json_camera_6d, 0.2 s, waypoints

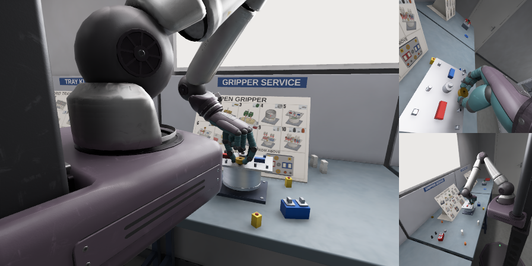R 112 69 573, 14 98 16, 86 -4 -51, 19, tips 16 28 124, 23 62 125, 6 62 125, -10 43 56, -22 42 51. Base. Camera 311, 1 -97 -23
{"arm": {"position": [0.112, 0.069, 0.573], "rotation": [0.489, -0.206, 0.848, 0.862, -0.037, -0.506], "gripper": 0.019, "thumb": [0.016, 0.028, 0.124], "index": [0.023, 0.062, 0.125], "middle": [0.006, 0.062, 0.125], "ring": [-0.010, 0.043, 0.056], "little": [-0.022, 0.042, 0.051]}, "base": [0.000, 0.000, 0.000]}

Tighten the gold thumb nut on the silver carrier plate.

{"arm": {"position": [0.111, 0.069, 0.575], "rotation": [0.748, -0.146, 0.647, 0.656, 0.021, -0.754], "gripper": 0.005, "thumb": [0.017, 0.032, 0.123], "index": [0.023, 0.061, 0.124], "middle": [0.006, 0.061, 0.124], "ring": [-0.010, 0.043, 0.056], "little": [-0.022, 0.042, 0.051]}, "base": [0.000, 0.000, 0.000]}
